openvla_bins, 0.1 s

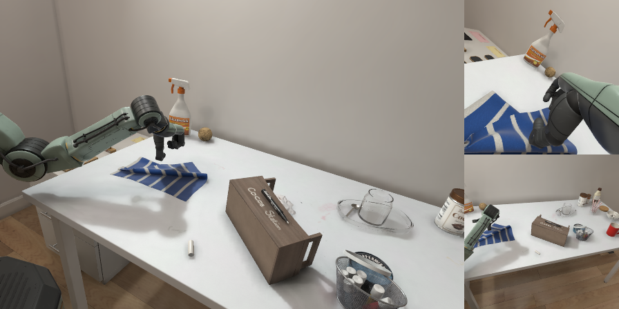R -235 -4 959, -7 81 58, 32 -53 79, 28, tips 22 24 129, 22 88 130, 8 53 90, -13 49 80. Camera 510, 12 -89 -44

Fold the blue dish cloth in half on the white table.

138 128 134 123 123 128 62 128 128 128 128 128 128 128 128 128 128 128 128
